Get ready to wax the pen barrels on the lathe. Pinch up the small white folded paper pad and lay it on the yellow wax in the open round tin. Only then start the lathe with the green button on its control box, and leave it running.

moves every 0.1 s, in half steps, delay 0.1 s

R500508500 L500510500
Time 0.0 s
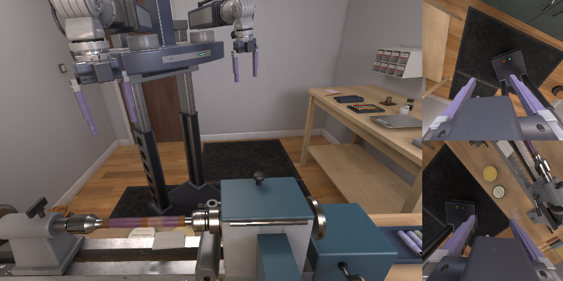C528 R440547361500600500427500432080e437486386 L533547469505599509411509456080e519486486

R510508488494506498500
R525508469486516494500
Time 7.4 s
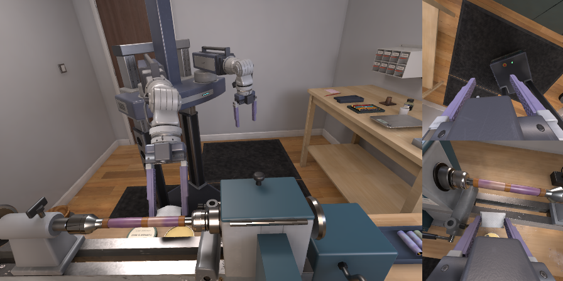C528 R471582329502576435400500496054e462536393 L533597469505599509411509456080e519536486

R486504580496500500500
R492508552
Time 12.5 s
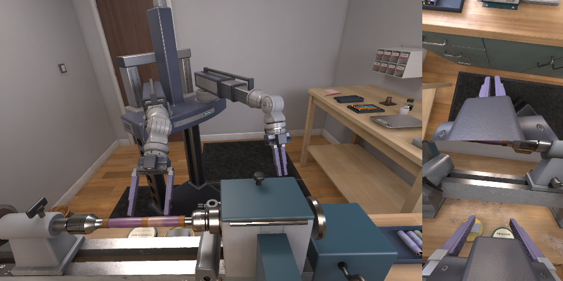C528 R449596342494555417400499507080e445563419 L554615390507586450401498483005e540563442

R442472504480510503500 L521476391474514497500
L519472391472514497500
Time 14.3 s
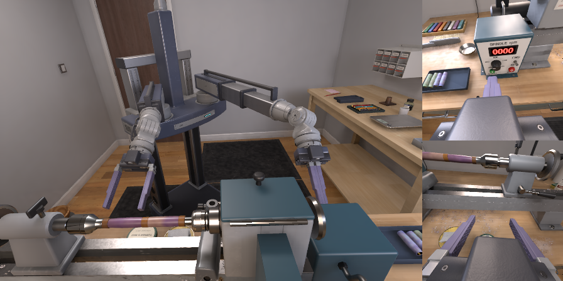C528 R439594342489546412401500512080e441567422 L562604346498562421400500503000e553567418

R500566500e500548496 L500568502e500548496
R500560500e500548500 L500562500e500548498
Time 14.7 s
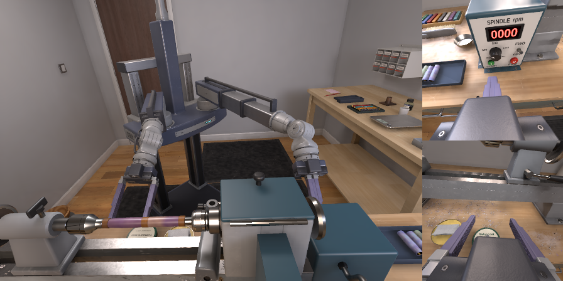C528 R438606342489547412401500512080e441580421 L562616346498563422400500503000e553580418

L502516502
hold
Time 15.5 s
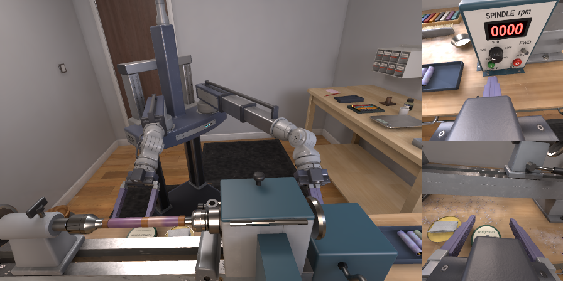C528 R439608342489546412401500512080e441581422 L563618338497562421400500503000e554581410

L499508466
L499508476
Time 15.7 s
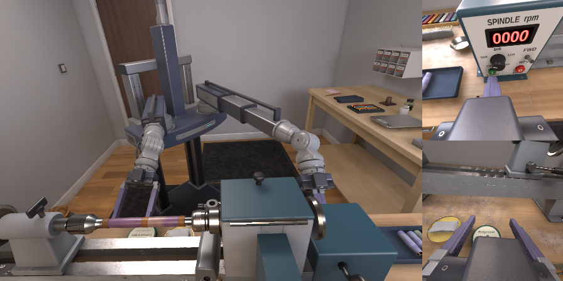C528 R439608342489546412401500512080e441581422 L563618335498562421400500503000e554581408

L500508486
hold
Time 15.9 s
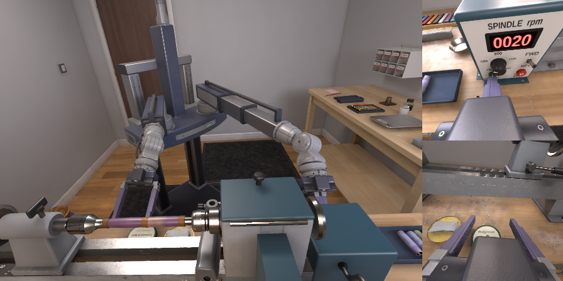C528 R439608342489546412401500512080e441581422 L563618333497562421400500503000e554581405

hold
hold
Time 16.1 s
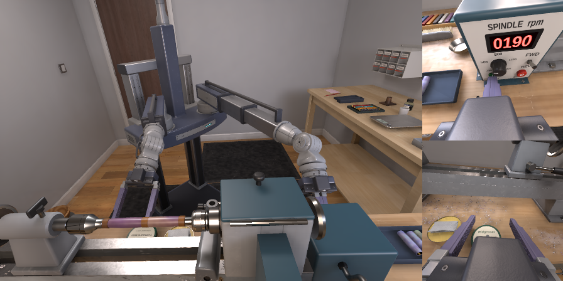C528 R439608342489546412401500512080e441581422 L563618333498562421400500503000e554581405

hold
hold
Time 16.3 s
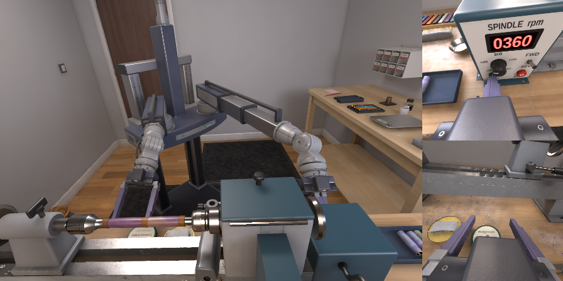C528 R439608342489546412401500512080e441581422 L563618333498562421400500503000e554581405

hold
hold
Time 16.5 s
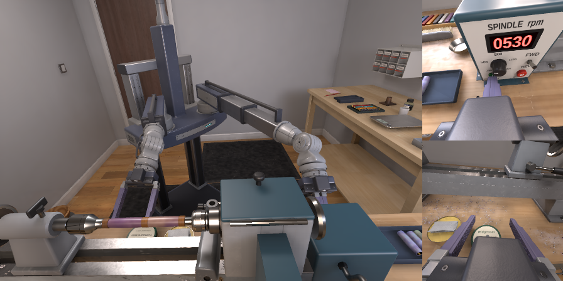C528 R439608342489546412401500512080e441581422 L563618333498562421400500503000e554581405

hold
hold
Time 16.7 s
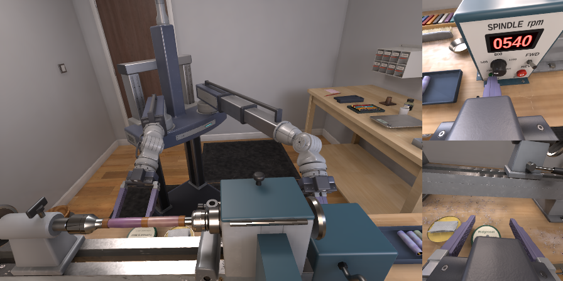C528 R438608342489546412401500512080e441581422 L563618333498562421400500503000e554581405

hold
hold
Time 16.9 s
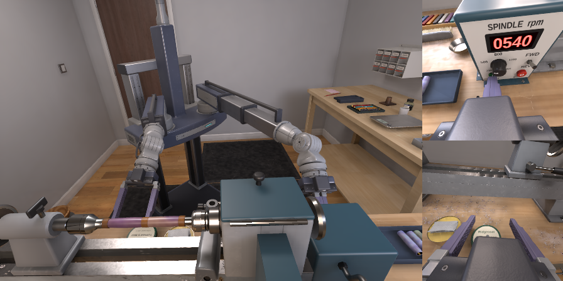C528 R438608342489546412401500512080e441581422 L563618333498562421400500503000e554581405

hold
hold
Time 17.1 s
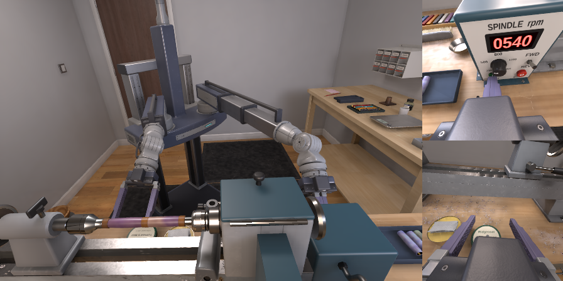C528 R439608342489546412401500512080e441581422 L563618333498562421400500503000e554581405

hold
hold
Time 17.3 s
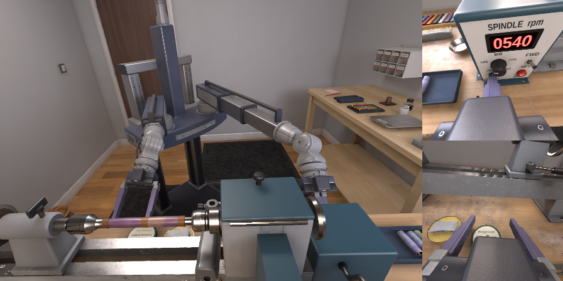C528 R439608342489546412401500512080e441581422 L563618333498562421400500503000e554581405

hold
L501508528498500500514
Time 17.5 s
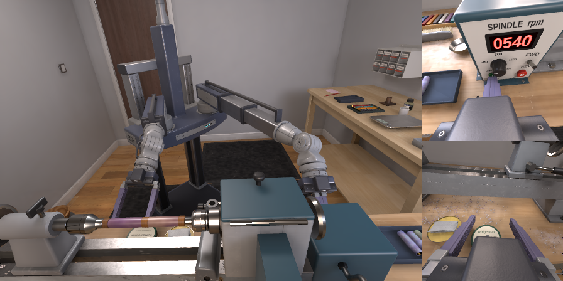C528 R439608342489546412401500512080e441581422 L563618333498562421400500503000e554581405

L504506560498500500535
L504500584496500500500
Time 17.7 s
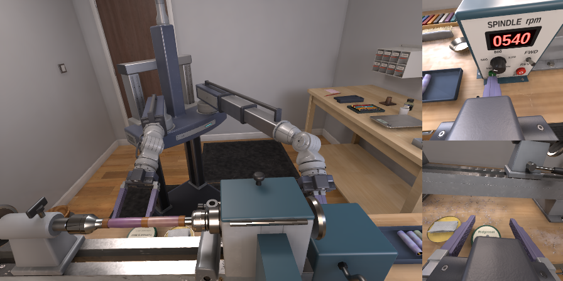C528 R439608342489546412401500512080e441581422 L563618338498561421400500503000e554581411

L505496590492500500540
L505494592490500500540
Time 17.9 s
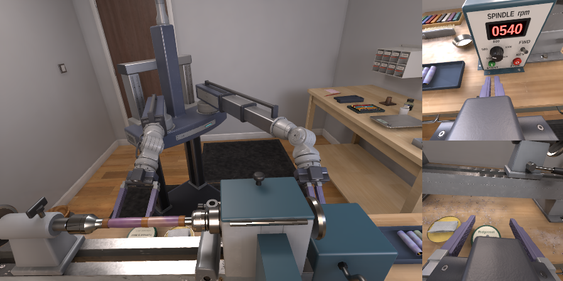C528 R438608342489546412401500512080e441581422 L563617347498559420400500503016e554581420

L503492586490500500540
L502498556494500500540
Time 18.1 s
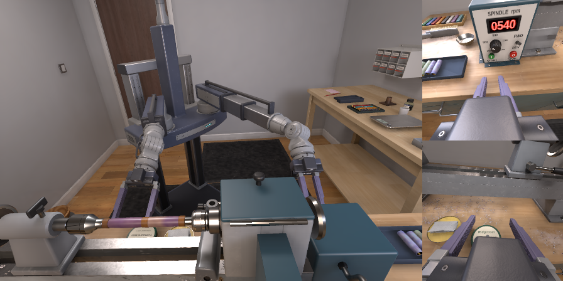C528 R438608342489546412401500512080e441581422 L563615356498557418400500503034e553581430

L501504522498500500540
L502508502500500500536
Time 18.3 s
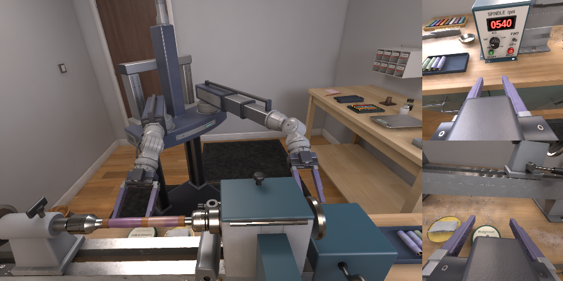C528 R438608342489546412401500512080e441581422 L563614359498556417400500503052e553581433

hold
hold
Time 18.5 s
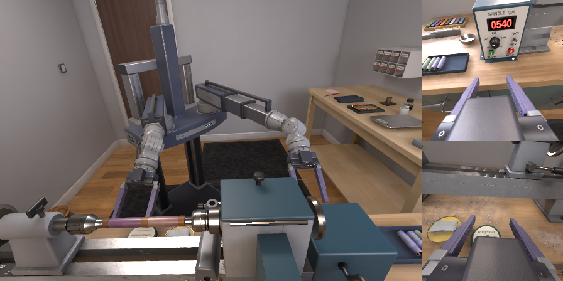C528 R439608342489546412401500512080e441581422 L563614359498556417400500503066e553581433

hold
hold
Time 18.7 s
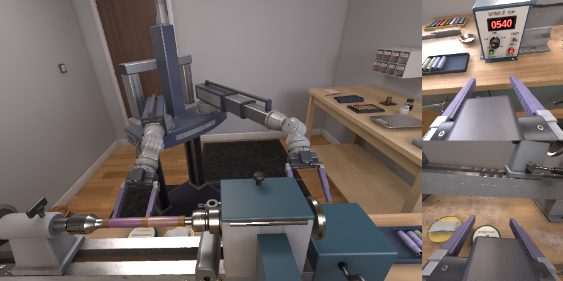C528 R439608342489546412401500512080e441581422 L563614359498556417400500503079e553581433

hold
hold
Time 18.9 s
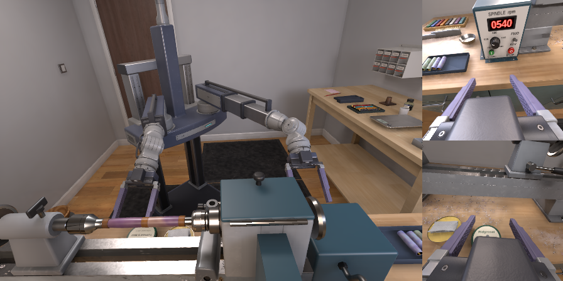C528 R439608342489546412401500512080e441581422 L563614359498556417400500503079e553581433

hold
hold
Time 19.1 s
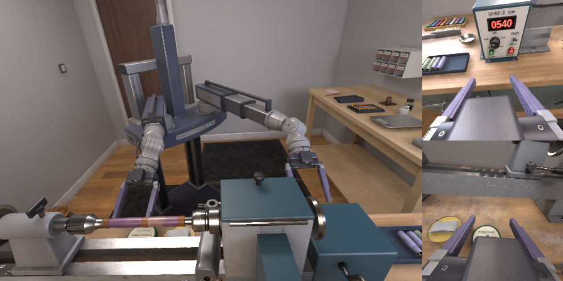C528 R439608342489546412401500512080e441581422 L563614359498556417400500503079e553581433

hold
hold
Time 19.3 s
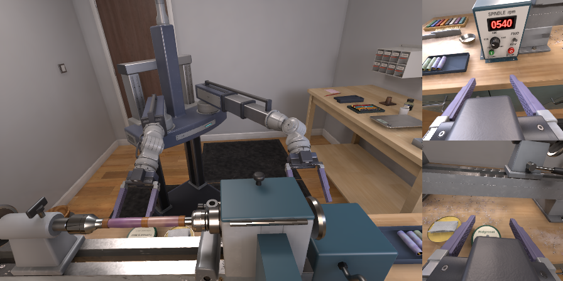C528 R439608342489546412401500512080e441581422 L563614359498556417400500503079e553581433

hold
hold
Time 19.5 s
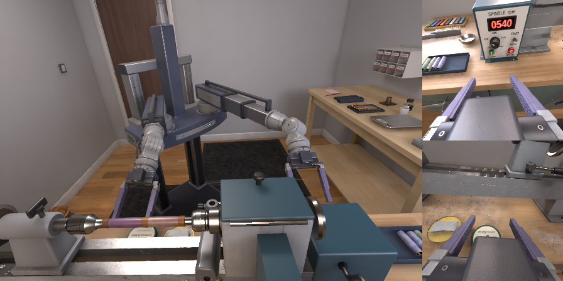C528 R439608342489546412401500512080e441581422 L563614359498556417400500503079e553581433

hold
hold
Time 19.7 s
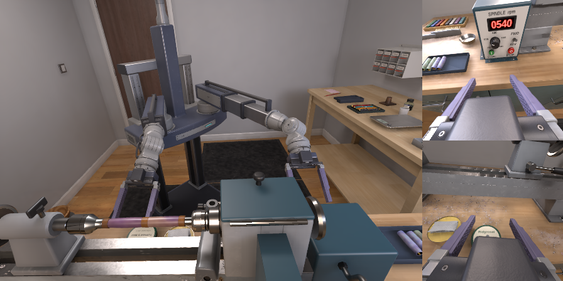C528 R439608342489546412401500512080e441581422 L563614359498556417400500503079e553581433

hold
hold
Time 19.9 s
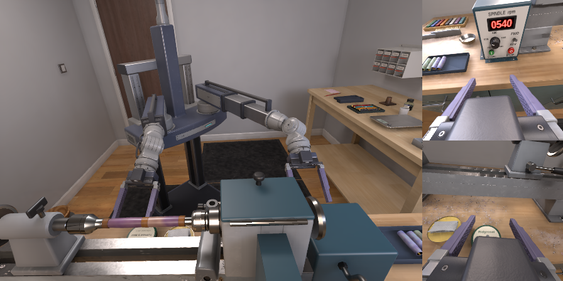C528 R439608342489546412401500512080e441581422 L563614359498556417400500503079e553581433

hold
hold
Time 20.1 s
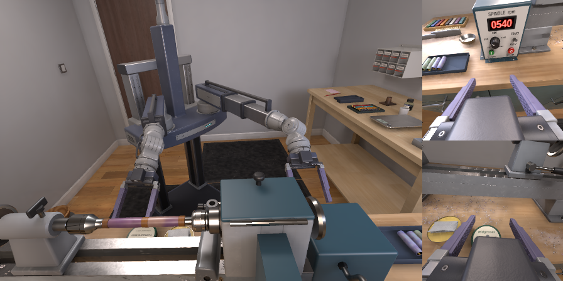C528 R439608342489546412401500512080e441581422 L563614359498556417400500503079e553581433

hold
hold
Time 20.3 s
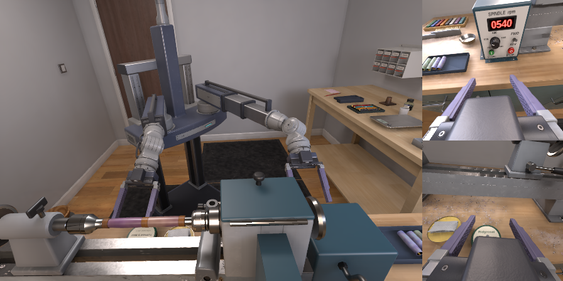C528 R439608342489546412401500512080e441581422 L563614359498556417400500503079e553581433

hold
hold
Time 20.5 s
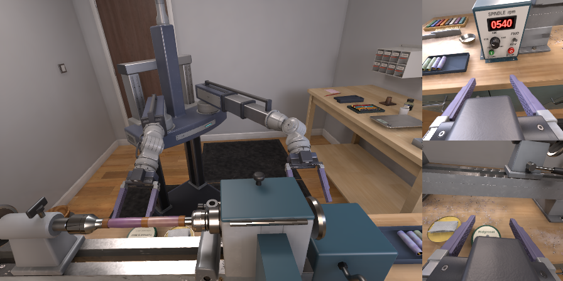C528 R439608342489546412401500512080e441581422 L563614359498556417400500503079e553581433

hold
hold
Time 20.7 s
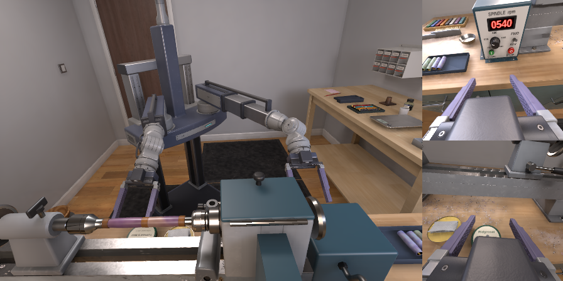C528 R439608342489546412401500512080e441581422 L563614359498556417400500503079e553581433

hold
hold
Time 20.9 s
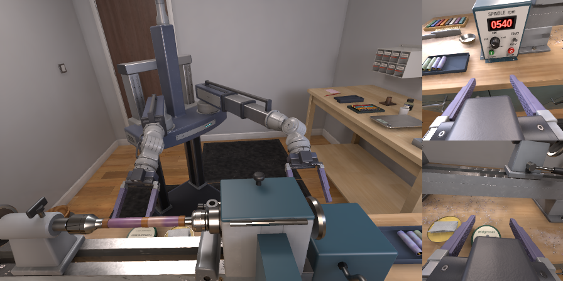C528 R439608342489546412401500512080e441581422 L563614359498556417400500503079e553581433

hold
hold
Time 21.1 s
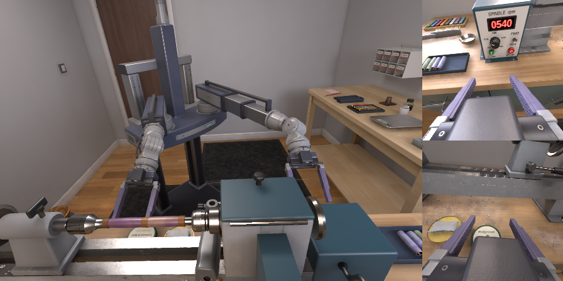C528 R439608342489546412401500512080e441581422 L563614359498556417400500503079e553581433

hold
hold
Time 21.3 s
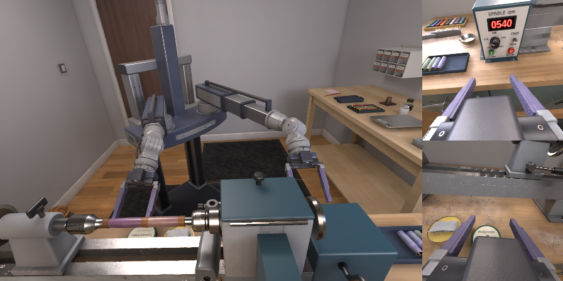C528 R439608342489546412401500512080e441581422 L563614359498556417400500503079e553581433

hold
hold
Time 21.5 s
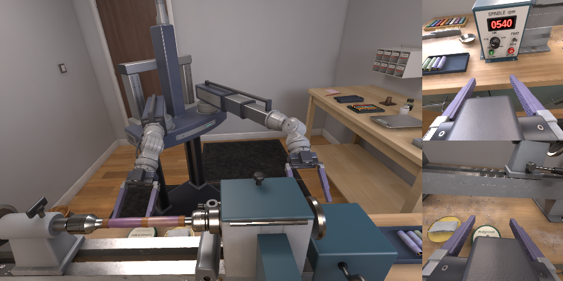C528 R439608342489546412401500512080e441581422 L563614359498556417400500503079e553581433

hold
hold
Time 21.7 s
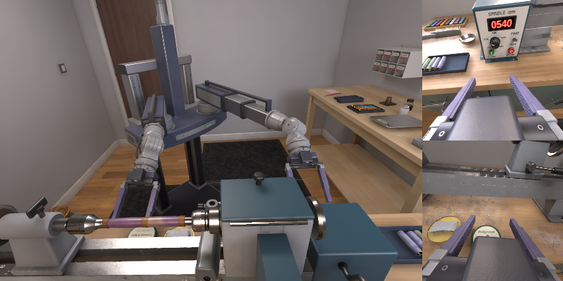C528 R439608342489546412401500512080e441581422 L563614359498556417400500503079e553581433

hold
hold
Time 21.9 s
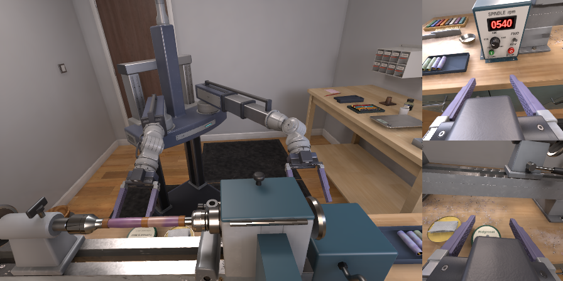C528 R439608342489546412401500512080e441581422 L563614359498556417400500503079e553581433

hold
hold
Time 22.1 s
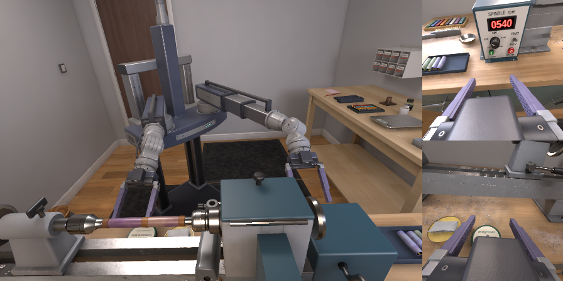C528 R439608342489546412401500512080e441581422 L563614359498556417400500503079e553581433

hold
hold
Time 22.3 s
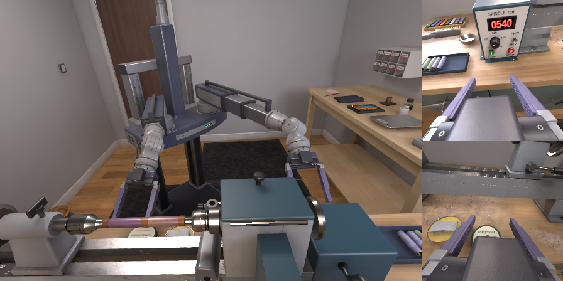C528 R439608342489546412401500512080e441581422 L563614359498556417400500503079e553581433

hold
hold
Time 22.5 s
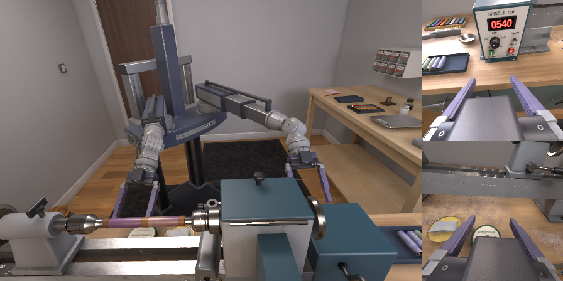C528 R439608342489546412401500512080e441581422 L563614359498556417400500503079e553581433

done
